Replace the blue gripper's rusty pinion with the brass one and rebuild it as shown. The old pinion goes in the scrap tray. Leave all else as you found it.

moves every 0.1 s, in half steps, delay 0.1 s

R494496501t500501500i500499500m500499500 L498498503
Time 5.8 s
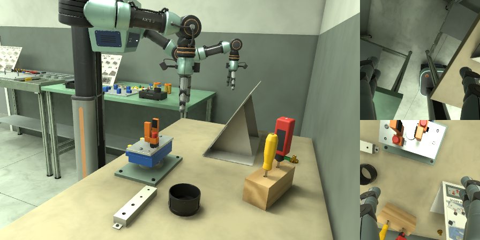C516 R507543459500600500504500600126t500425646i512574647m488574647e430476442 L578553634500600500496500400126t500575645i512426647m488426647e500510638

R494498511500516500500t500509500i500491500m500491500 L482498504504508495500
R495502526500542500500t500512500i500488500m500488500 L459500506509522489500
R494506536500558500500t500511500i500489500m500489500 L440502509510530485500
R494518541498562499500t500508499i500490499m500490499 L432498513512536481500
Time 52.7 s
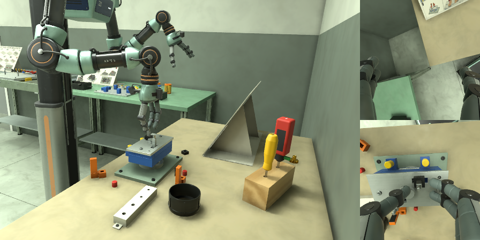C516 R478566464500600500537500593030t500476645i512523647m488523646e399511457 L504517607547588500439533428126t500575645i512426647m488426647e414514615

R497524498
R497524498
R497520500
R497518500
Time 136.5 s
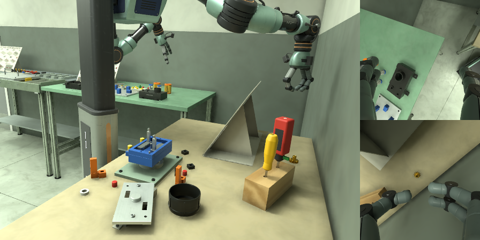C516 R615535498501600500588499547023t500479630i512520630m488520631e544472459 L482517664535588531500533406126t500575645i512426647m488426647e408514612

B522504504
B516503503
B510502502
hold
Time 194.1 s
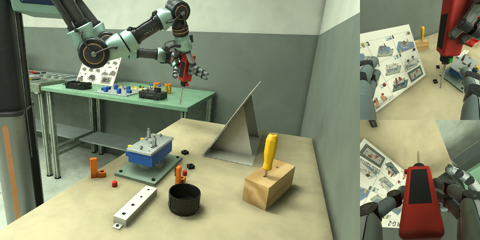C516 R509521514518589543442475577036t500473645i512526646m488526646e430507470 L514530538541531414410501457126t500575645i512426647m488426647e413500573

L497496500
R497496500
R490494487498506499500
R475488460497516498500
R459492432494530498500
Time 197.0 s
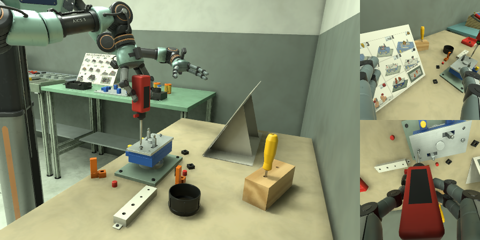C516 R475536440532593483552498586036t500473645i512526646m488526646e397492398 L514530538541531414410501457126t500575645i512426647m488426647e413499573

R497512500
R497514500
R496520499
R496522499
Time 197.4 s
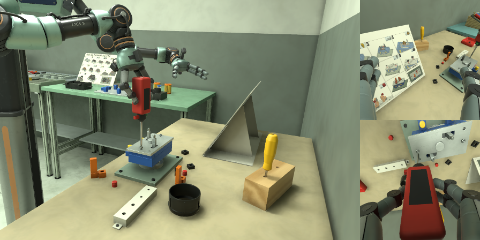C516 R475537440533593483551498586036t500474644i512526646m488526646e395494400 L514530538541531414410501457126t500575645i512426647m488426647e413499573

Rt500529488
R499522494
hold
R498520493502502501500
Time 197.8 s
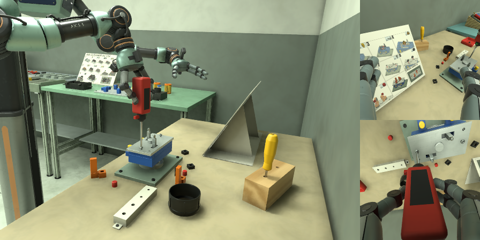C516 R475537441534592482551498586035t500474644i512527646m488527646e394496402 L514530539541531414410501457126t500575645i512426647m488426647e413499573

hold
R497520495
R497522495
hold
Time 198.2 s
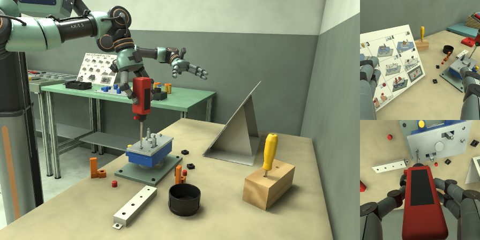C516 R475538441534592482552497586035t500475644i512527646m488527646e394496402 L514530539541531414410501457126t500575645i512426647m488426647e413499573

hold
hold
hold
hold
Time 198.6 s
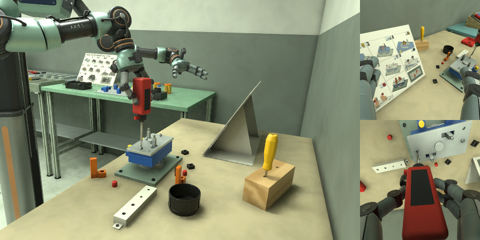C516 R475538441534592482552497586035t500475644i512527646m488527646e394496402 L514530539541531414410501457126t500575645i512426647m488426647e413499573

R497520495
R497520495
hold
R497520495
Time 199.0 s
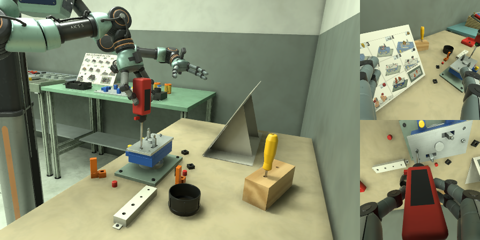C516 R475538441534592482552497586035t500475644i512527646m488527646e394496402 L514530539541531414410501457126t500575645i512426647m488426647e413499573

hold
hold
hold
hold
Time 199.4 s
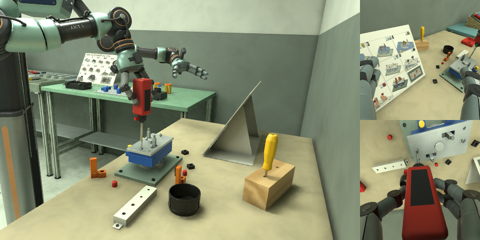C516 R475538441534592482552497586035t500475644i512527646m488527646e394496402 L514530539541531414410501457126t500575645i512426647m488426647e413499573

hold
hold
hold
hold
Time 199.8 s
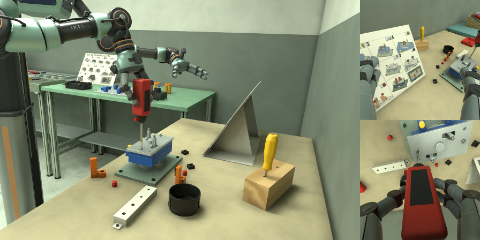C516 R475539441534592482551497586036t500475644i512527646m488527646e394496402 L514530539541531414410501457126t500575645i512426647m488426647e413499573

R495516496500502503500
hold
hold
hold
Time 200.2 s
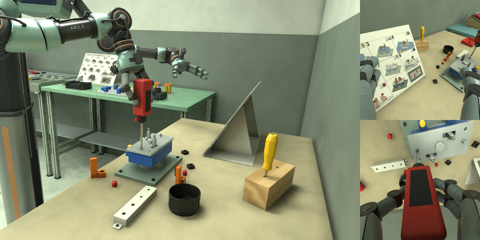C516 R475539440534592482550498587036t500474644i512526645m488527646e394496402 L514530539541531414410501457126t500575645i512426647m488426647e413499573

hold
R494504498
R494496498500504503500
R497494495502492501500
R495492496500480500500
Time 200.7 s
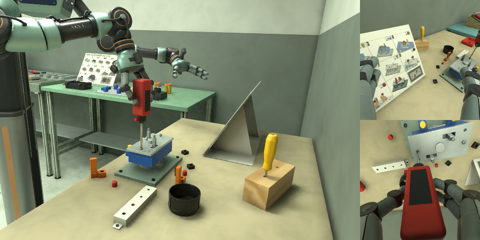C516 R475538440533593483549498587036t500474644i512526646m488527646e395494399 L514530538541531414410501457126t500575645i512426647m488426647e413500573

R494484498500484500500
R494476501
R496480502
R498486503
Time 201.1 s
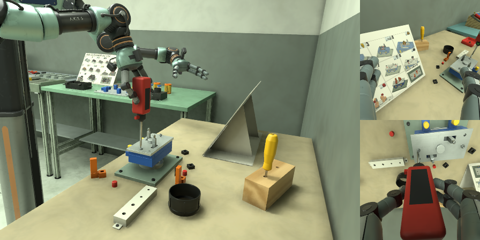C516 R475536440534593486541498591036t500474644i512527646m488527646e398487392 L514530538541532414410501457126t500575645i512426647m488426647e413500573

hold
hold
hold
hold
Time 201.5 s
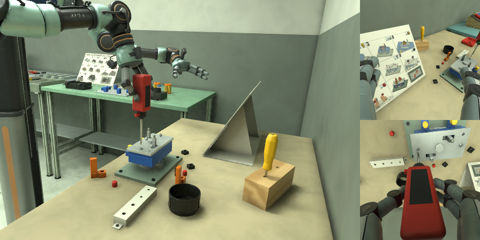C516 R475535440534593486541498591036t500474644i512527646m488527646e398486392 L514530538541531414410501457126t500575645i512426647m488426647e413499573

hold
hold
R495498503
hold
R496496502
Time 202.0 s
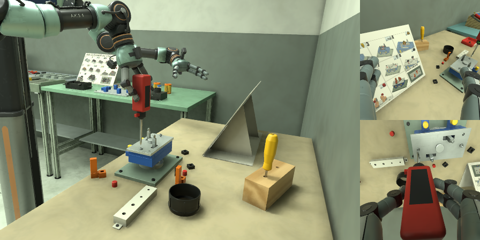C516 R475535440534593486541498591036t500474644i512527646m488527646e398486392 L514530538541531414410501457126t500575645i512426647m488426647e413499573

hold
hold
R504476518501496498500
R510458539501490498500
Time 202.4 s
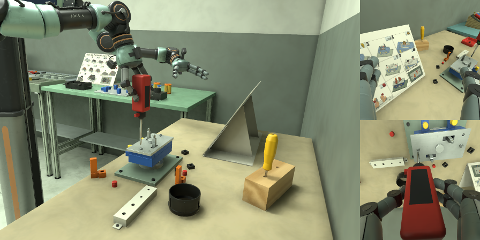C516 R475535440534593486541498591036t500474644i512527646m488527646e398486392 L514530538541531414410501457126t500575645i512426647m488426647e413499573

R518462558500482500500
R524474570500474500500
R526482577500472500500
R530486582501470498500
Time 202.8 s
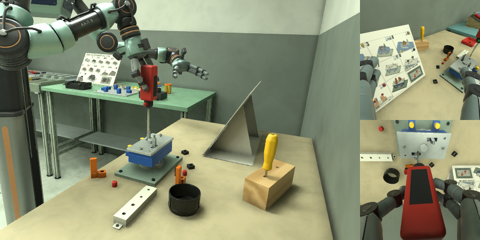C516 R480528453536593493527497596036t500474644i512527646m488527646e399502410 L514530538541532414410501457126t500575645i512426647m488426647e413499573

R530492582501472498500m500477493
R527504569498482499500
R519514550
R509518527
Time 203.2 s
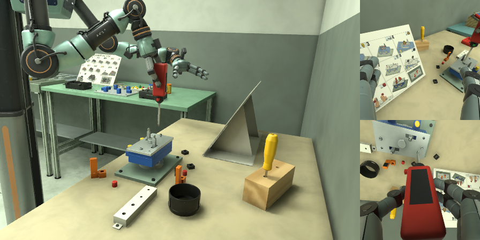C516 R487529469537593498511497599036t500474644i512527646m488527646e401515444 L514530538541531414410501457126t500575645i512426647m488426647e413500573

R501518508
R496518499501500498500
R495514496
R498506499
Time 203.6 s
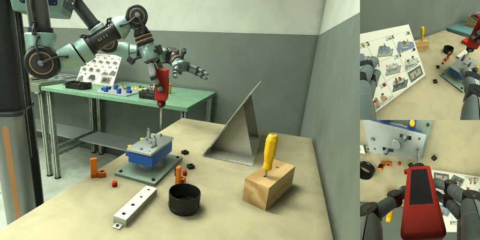C516 R488533471537593499511497599036t500474644i512527646m488527646e398515451 L514530538541531414410501457126t500575645i512426647m488426647e413500573

hold
R498496503
hold
R496498499
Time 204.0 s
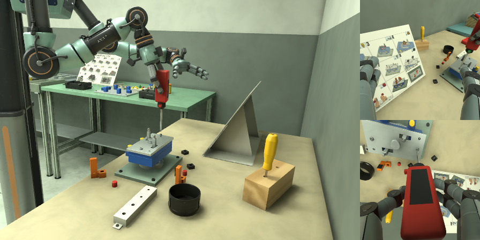C516 R488534471537593499511497599036t500474644i512527646m488527646e398515451 L514530538541531414410501457126t500575645i512426647m488426647e413500573

R496502499
R496504499
R497506500501500498500
R497510500
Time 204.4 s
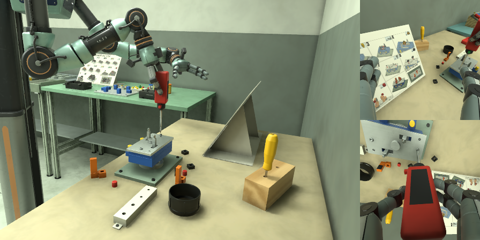C516 R488535471538593499511497599036t500474644i512527646m488527646e397515451 L514530538541531414410501457126t500575645i512426647m488426647e413500573

R497510500
R497512500
R496516499
R496522499
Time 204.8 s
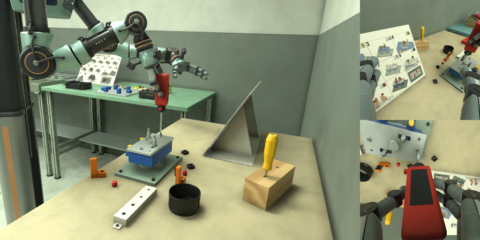C516 R488537471539592499511496599036t500474644i512527646m488527646e396515450 L514530538541531414410501457126t500575645i512426647m488426647e413499573

R496522499
hold
R498522499
hold
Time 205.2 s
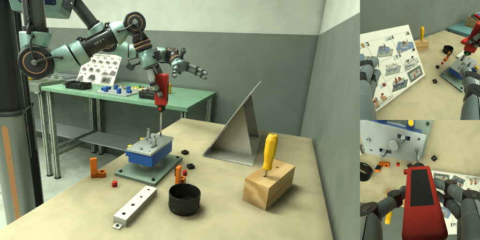C516 R488537471540592499511496599035t500474644i512527646m488527646e395515450 L514530539541531414410501457126t500575645i512426647m488426647e413499573

R497522498
R494522498
R494522498
hold
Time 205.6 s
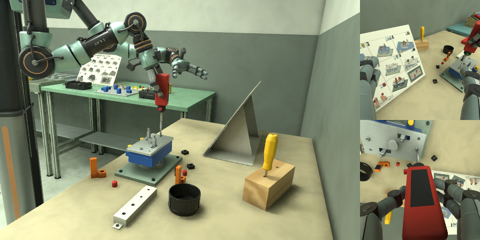C516 R488538471540592499511496599035t500474644i512527646m488527646e395515450 L514530539541531414410501457126t500575645i512426647m488426647e413499573

R497522498
hold
R495522496
R494522498
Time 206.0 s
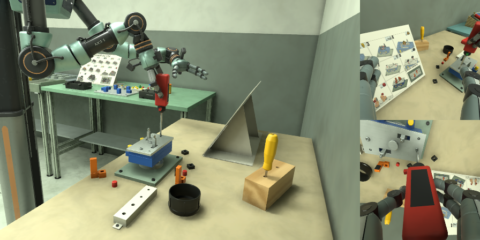C516 R488538471539592499511496599035t500474644i512527646m488527646e395515450 L514530539541531414410501457126t500575645i512426647m488426647e413499573

R494522498
hold
R497522498
hold
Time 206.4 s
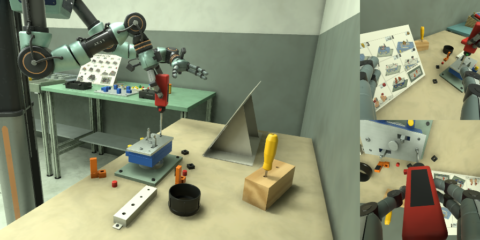C516 R488538471539592499511496599035t500474644i512527646m488527646e395515450 L514530539541531414410501457126t500575645i512426647m488426647e413499573

hold
hold
hold
hold
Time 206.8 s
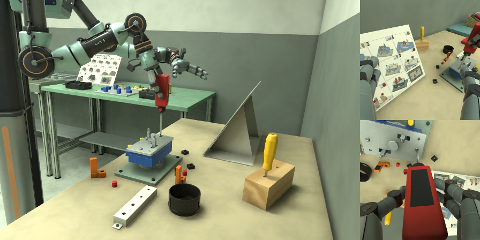C516 R488538471539592499511496599036t500474644i512527646m488527646e395515450 L514530539541531414410501457126t500575645i512426647m488426647e413499573

hold
hold
hold
hold
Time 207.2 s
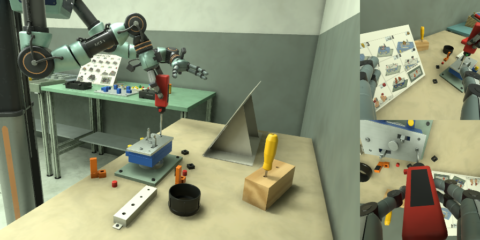C516 R488538471539592499511496599036t500474644i512527646m488527646e395515450 L514530539541531414410501457126t500575645i512426647m488426647e413499573

hold
hold
Ri500478493m500476492
hold
